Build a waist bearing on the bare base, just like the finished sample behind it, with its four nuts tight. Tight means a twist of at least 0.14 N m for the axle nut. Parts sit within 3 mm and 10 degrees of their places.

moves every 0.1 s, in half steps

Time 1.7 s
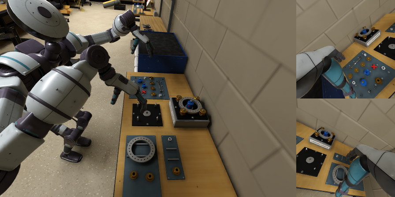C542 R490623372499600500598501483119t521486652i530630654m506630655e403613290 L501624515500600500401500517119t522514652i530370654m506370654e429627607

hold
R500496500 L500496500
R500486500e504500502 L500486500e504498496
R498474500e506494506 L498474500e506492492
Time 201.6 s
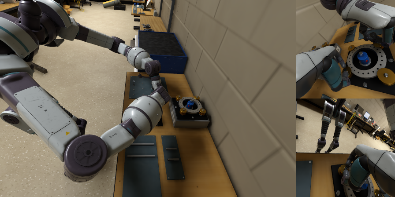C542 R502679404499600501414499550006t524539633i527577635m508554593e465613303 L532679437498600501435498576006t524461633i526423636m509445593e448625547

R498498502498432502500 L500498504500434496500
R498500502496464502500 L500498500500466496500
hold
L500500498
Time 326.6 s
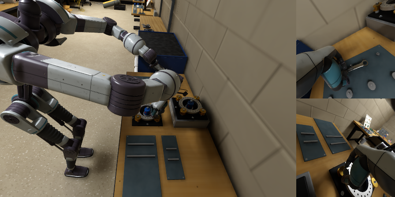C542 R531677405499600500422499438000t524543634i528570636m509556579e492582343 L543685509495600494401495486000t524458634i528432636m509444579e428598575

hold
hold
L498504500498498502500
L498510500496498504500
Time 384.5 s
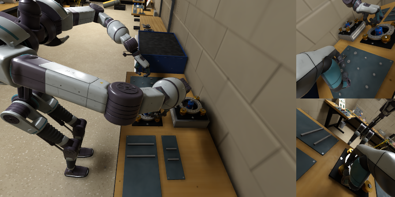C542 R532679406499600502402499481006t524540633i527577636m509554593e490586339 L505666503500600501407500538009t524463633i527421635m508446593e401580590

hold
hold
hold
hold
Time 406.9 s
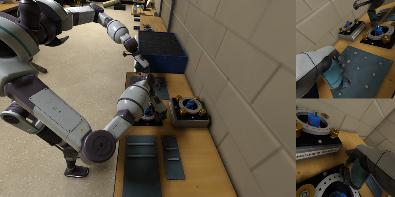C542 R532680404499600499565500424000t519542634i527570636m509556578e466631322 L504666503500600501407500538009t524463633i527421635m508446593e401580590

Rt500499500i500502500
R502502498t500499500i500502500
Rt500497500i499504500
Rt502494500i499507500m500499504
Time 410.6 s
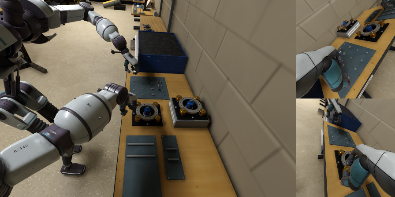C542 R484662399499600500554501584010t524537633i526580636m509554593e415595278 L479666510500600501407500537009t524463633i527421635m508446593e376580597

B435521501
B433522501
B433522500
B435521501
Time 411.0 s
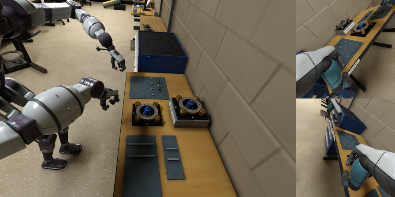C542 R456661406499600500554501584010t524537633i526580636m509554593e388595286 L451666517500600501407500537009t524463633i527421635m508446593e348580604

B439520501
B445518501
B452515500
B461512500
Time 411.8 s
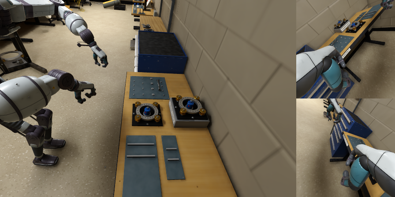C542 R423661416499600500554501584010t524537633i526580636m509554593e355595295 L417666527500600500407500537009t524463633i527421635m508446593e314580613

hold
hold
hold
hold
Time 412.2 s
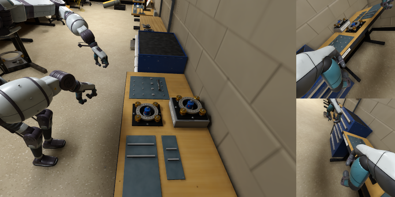C542 R424662415499600500554501584010t524537633i526580636m509554593e356595295 L419666526500600501407500537009t524463633i527421635m508446593e314580613

hold
hold
hold
hold
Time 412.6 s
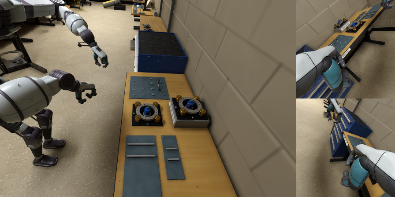C542 R423662415499600500554501584010t524537633i526580636m509554593e356595295 L418666526500600501407500537009t524463633i527421635m508446593e314580613

hold
L500502500
R500508500e498514500 L500508500e498512500
R500518500e498532500 L498516500e496526502
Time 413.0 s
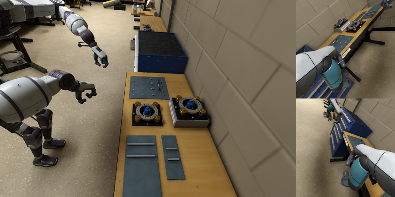C542 R423662416499600500554501584010t524537633i526580636m509554593e355596295 L418666526500600501407500537009t524463633i527421635m508446593e314581613

R498528500500500502500e498546500 L498526500500500502500e496538502
R498528500e498550500 L498530500e496544502
R500532500e498554500 L500534500e496548502
R500540500e500560500 L498540500e498554502
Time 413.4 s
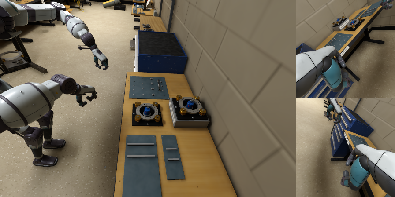C542 R423668415498600500554501584010t524537633i526580636m509554593e355606295 L418673526499600500407499537009t524463633i527421635m508446593e313589613

R498546500e500566500 L500544500e498558502
R500550500e500568500 L500550500e498560502
R500552500e498568500 L500554500e498560502
R500548500e500564502 L500548502e498556502
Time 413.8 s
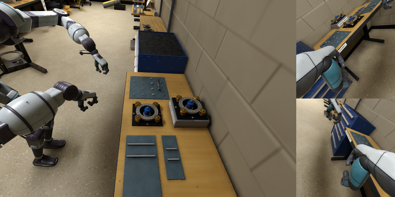C542 R423679415498600500554501584010t524537633i526580636m509554593e355620295 L418683526499600500407499537009t524463633i527421635m508446593e313602614

R500546500e500560500 L500544502e498554502
R500546500e500558500 L500546500e500554502
R500548500e500560502 L502548500e500554500
R500548500e500558502 L502546500e500552500
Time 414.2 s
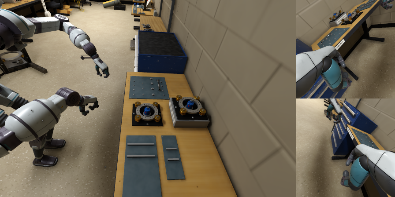C542 R423688415498600500554501584010t524537633i526580636m509554593e355632295 L418693527499600501407499537009t524463633i527421635m508446593e313613614

R500546502e500556502 L500546500e500550500
R500542500e502552502 L500542498e500546500
R502542500e500550500 L500542500e500546500
R502542500e500550500 L500542500e500546500
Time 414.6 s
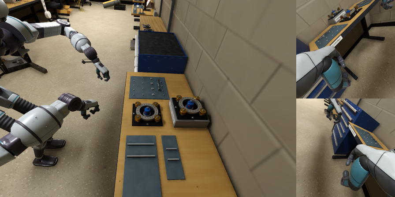C542 R423698415498600500554501584010t524537633i526580636m509554593e354643295 L418702526499600500407499537009t524463633i527421635m508446593e313623614

R500542500e500550500 L500542500e500544500
R500540500e500548500 L500542500e500544500
R500542500e500548500 L500542500e500544500
R500542500e500548500 L500542500e502544500
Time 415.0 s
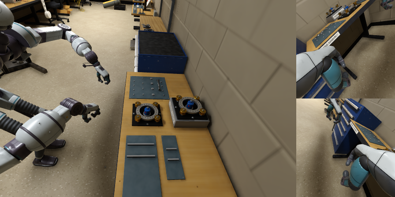C542 R423706416498600500554501584010t524537633i526580636m509554593e354653295 L418711526499600500407499537009t524463633i527421635m508446593e313632614

R500542500e500550500 L502542500e502544502
R500546500e500552500 L502546500e502546500
R500546500e502552500 L500546500e502546500
R502544500e502550500 L500544500e500546502
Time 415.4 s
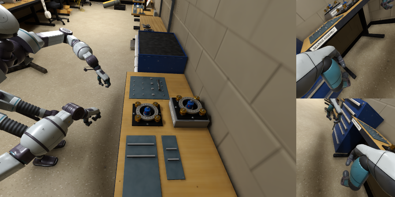C542 R423715415498600500554501584010t524537633i526580636m509554593e355664295 L418720526499600500407499537009t524463633i527421635m508446593e313641614

R502540500e502548500 L500542500e500544502
R500542500e502548500 L500542500e502542502
R500542500e502550498 L500542500e502542502
R500546500e502554500 L500546500e502546502
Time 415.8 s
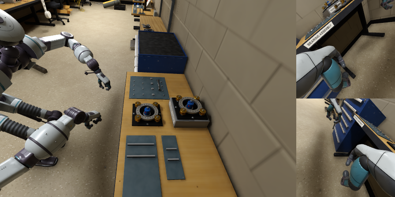C542 R423724415498600500554501584010t524537633i526580636m509554593e355674295 L418728526499600500407499537009t524463633i527421635m508446593e313650615

R500544500e502552500 L500544500e502546502
R500542500e504550498 L500542500e502544502
R500542500e504552498 L500542500e502544502
R500546500e504556500 L500546500e502546502
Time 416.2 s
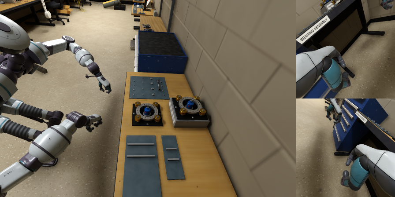C542 R423733415498600500554501584010t524537633i526580636m509554593e356684294 L418737526499600500407499537009t524463633i527421635m508446593e314659615

R500546500e504556500 L500546500e502546502
R502544500e504554498 L500542500e502544502
R500544500e504554498 L500544500e504546502
R500542500e504554498 L502542500e504544502
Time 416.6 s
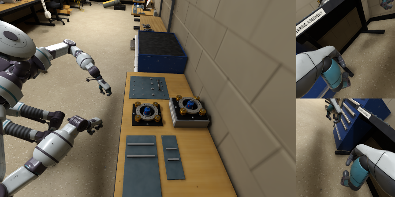C542 R423742415498600500554501584010t524537633i526580636m509554593e356696294 L418746527499600500407499537009t524463633i527421635m508446593e314669616

R500542500e504554498 L500544500e504544502
R500542500e506552498 L500540500e502542502
R500542500e506554498 L500542500e502542502
R502540500e504556500 L502542500e504542502
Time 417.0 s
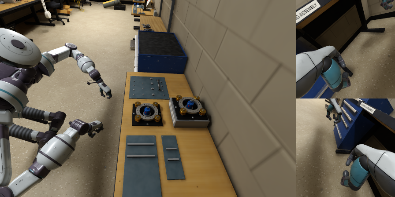C542 R423750415498600500554501584010t524537633i526580636m509554593e357706294 L418755527499600500407499537009t524463633i527421635m508446593e315677616

R500540500e504554500 L500542500e504540502
R500538500e504552498 L500538500e502538502
R500534500e506550498 L500532500e502536504
R500528500e506548498 L500528500e502534504
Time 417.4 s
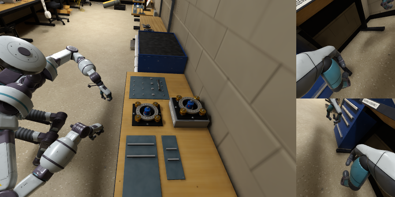C542 R423758415498600500554501584010t524537633i526580636m509554593e358717294 L418763526499600500407499537009t524463633i527421635m508446593e315685617

R500522500500500498500e504538500 L500522500e500526502
R500514500e500528502 L500514500500500498500e500518502
R500508500e498518504 L500506500e498510500
hold
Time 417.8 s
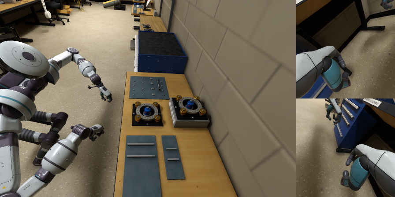C542 R423761415499600500554500584010t524537633i526580636m509554593e358724294 L418766526500600500407500537009t524463633i527421635m508446593e315689617

R500502500
hold
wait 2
R500512500
R500528500
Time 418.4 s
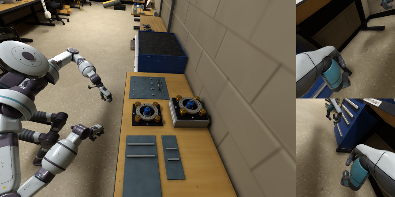C542 R423762415499600500554501584010t524537633i526580636m509554593e358724294 L418766526500600500407500537009t524463633i527421635m508446593e315689617

R500552498
R500574496
R502602494
R502620494
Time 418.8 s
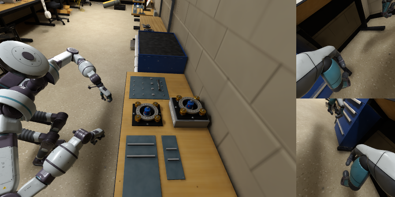C542 R424776415499600500554501584010t524537633i526580636m509554593e354728295 L418766526500600500407500537009t524463633i527421635m508446593e315689617

R502630494
R502632494
R502634494e477538517
R502636492
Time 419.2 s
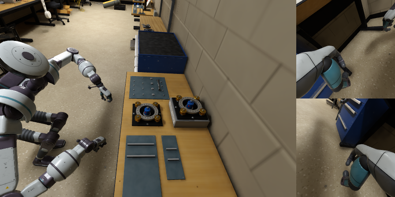C542 R424803413498600500554501584010t524537633i526580636m509554593e349737298 L418766526500600500407500537009t524463633i527421635m508446593e315689617

R502634494
R502636494
R502634494
R502634492
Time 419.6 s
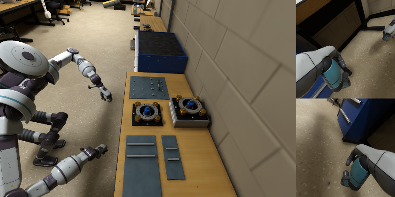C542 R424831412498600500553501584010t524537633i526580636m509554593e345746304 L418766526500600500407500537009t524463633i527421635m508446593e315689617

R502634492
R504634494500500496500e500542540
R502632494
R504626494
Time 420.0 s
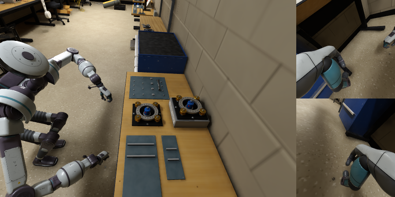C542 R424859411499600500553500585010t524537633i526580636m509554593e345755312 L418766526500600500407500537009t524463633i527421635m508446593e315689617

R502610494
R504590496
R502562496
R502538498
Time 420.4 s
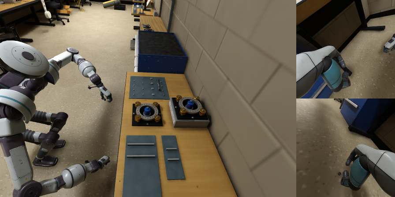C542 R425878410500600500553500585010t524537633i526580636m509554593e348761320 L418766526500600500407500537009t524463633i527421635m508446593e315689617

R500516500
hold
hold
hold
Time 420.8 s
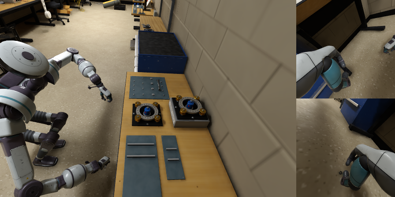C542 R425880410500600500553500585010t524537633i526580636m509554593e348762321 L418766526500600500407500537009t524463633i527421635m508446593e315689617

R502512500
R504524500
R504536502500502500500
R504540502
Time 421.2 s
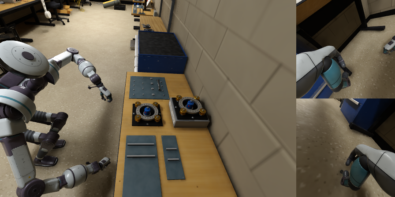C542 R425885410500600500554500584010t524537633i526580636m509554593e349763323 L418766526500600500407500537009t524463633i527421635m508446593e315689617

R502540502
R502534498
R500524500
R500514500
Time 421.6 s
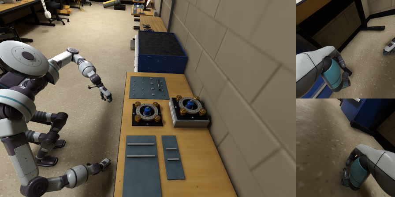C542 R426891410500600500554500584010t524537633i526580636m509554593e351765327 L418766526500600500407500537009t524463633i527421635m508446593e315689617

R500508500
hold
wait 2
R498500500t500503500i500496500
Rt500504500i500495500
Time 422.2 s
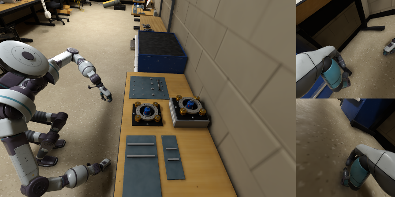C542 R425892410500600500554500584009t524537633i526579635m509554593e351765327 L418766526500600500407500537009t524463633i527421635m508446593e315689617

Rt500504500i500495500
Rt500503500i501495500
Rt500502500i501495500
Rt500503500i501495500
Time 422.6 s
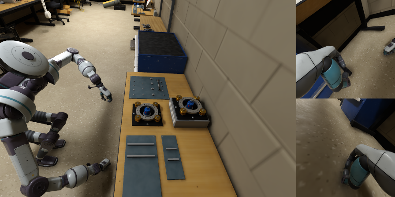C542 R425892410500600500554500584002t524541633i527572636m509554593e351765327 L418766526500600500407500537009t524463633i527421635m508446593e315689617

Rt500503500i500495500
Rt500500499i500499499
Rt500502498i500498498m500500498
Ri501498498m500499496
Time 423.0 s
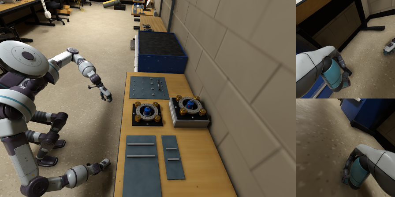C542 R425892410500600500554500584000t524542633i527570635m509554593e351765327 L418766526500600500407500537009t524463633i527421635m508446593e315689617

Rt501504499i501497499
Rm500500496
Rm500500496
Rt500503499m500500496
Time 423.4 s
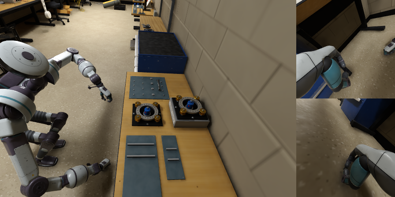C542 R425892410500600500554500584000t524543633i528570635m509554587e351765327 L418766526500600500407500537009t524463633i527421635m508446593e315689617

Rm500500496
hold
Rm500500497
R498500502
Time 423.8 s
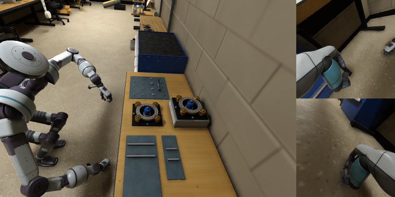C542 R425892410500600500554500584000t524543633i528570635m509554583e351765327 L418766526500600500407500537009t524463633i527421635m508446593e315689617

R498496502i500496498m500501498
R500490500
R502484498
R500482498
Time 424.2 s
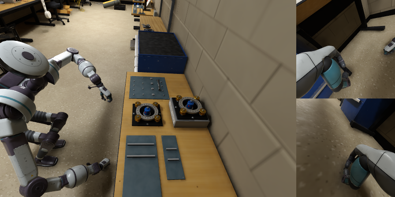C542 R425889410500600500554500584000t524543633i527570635m509555581e350765326 L418766526500600500407500537009t524463633i527421635m508446593e315689617

R500482500
R500482502
R500484502
R500490500
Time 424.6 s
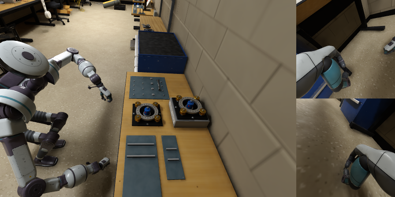C542 R425886410500600500554500584000t524543633i527570635m509555581e349764324 L418766526500600500407500537009t524463633i527421635m508446593e315689617

hold
hold
R500500500
R500498500
R500490500
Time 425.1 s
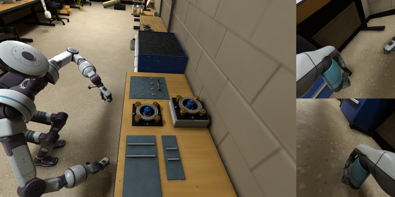C542 R425886410500600500554500584000t524543633i527570635m509555581e349764324 L418766526500600500407500537009t524463633i527421635m508446593e315689617

R500480500
R500460500
R500440500
R498416500
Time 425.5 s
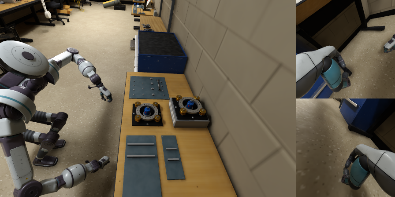C542 R425876410500600500554500584000t524543633i527570635m509555581e347762320 L418766526500600500407500537009t524463633i527421635m508446593e315689617

R498398500
R500382500e495456450
R500372500
R500366500
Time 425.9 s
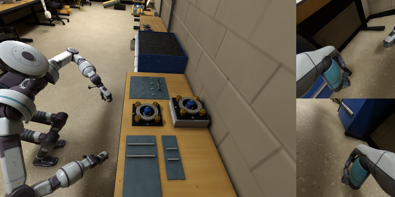C542 R425851410501600500554500584000t524543633i527570635m509555581e344754311 L418766526500600500407500537009t524463633i527421635m508446593e315689617

R498366500
R500366500
R500366500
R500366500
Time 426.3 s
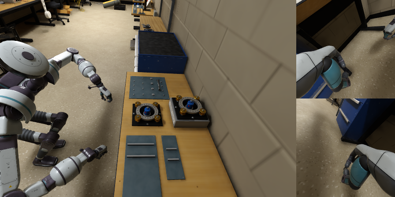C542 R425824410501600500554500584000t524543633i527570635m509555581e345744302 L418766526500600500407500537009t524463633i527421635m508446593e315689617

R498366500
R500366500e522444469
R500366500e526444471
R500366502
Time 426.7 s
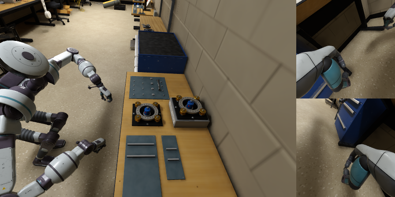C542 R425796410501600500554500584000t524543633i527570635m509555581e348733295 L418766526500600500407500537009t524463633i527421635m508446593e315689617

R500368502
R500374500
R500386500
R500406500
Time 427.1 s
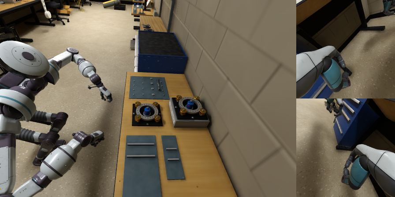C542 R425771410501600500554500584000t524543633i527570635m509555581e352724292 L418766526500600500407500537009t524463633i527421635m508446593e315690617

R500426500
R500450500
R500468500
R502486500
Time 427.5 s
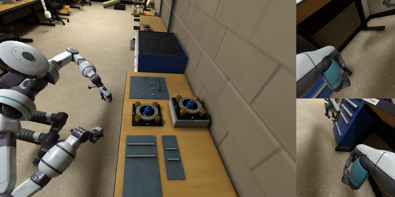C542 R425762410500600500554500584000t524543633i527570635m509555581e355720291 L418766526500600500407500537009t524463633i527421635m508446593e315690617

hold
hold
hold
R500498500 L500498500
R500494500e500492500 L500494500e498498500
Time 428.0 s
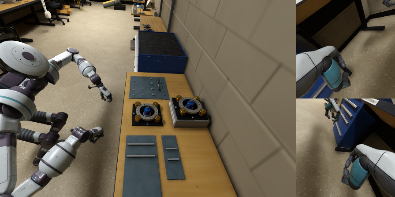C542 R425761410500600500554500584000t524543633i527570635m509555581e355720291 L418766526500600500407500537009t524463633i527421635m508446593e315689617

R500486500e498488502 L500486500e496494498
R500478500e496484504 L500478500e494490498
R498472500e494482506 L500472500e494484498
R500466500e494474506 L500466500e494480498
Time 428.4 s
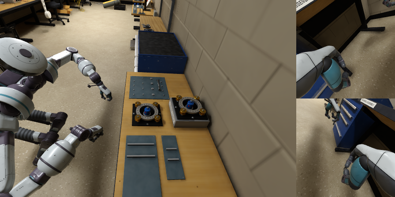C542 R425756410500600500554500584000t524543633i527570635m509555581e354717291 L418761526500600500407500537009t524463633i527421635m508446593e314687617

R500458500e494468506 L500458500e492474496
R500452500e494464508 L498452500e492470496
R500446500e494460508 L500446500e490468495
R500444500e494456506 L500444500e492466496
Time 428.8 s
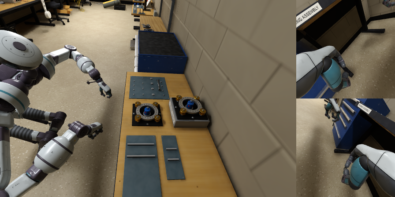C542 R425746410500600500554500584000t524543633i527570635m509555581e353710293 L418750526500600500407500537009t524463633i527421635m508446593e313681616

R500448500e494456506 L500448500e492466496
R500456502500500498500e492458506 L502454500500500498500e492468496
R500458502e492460506 L502458500e492470496
R500458500e494460506 L500458500e494470496
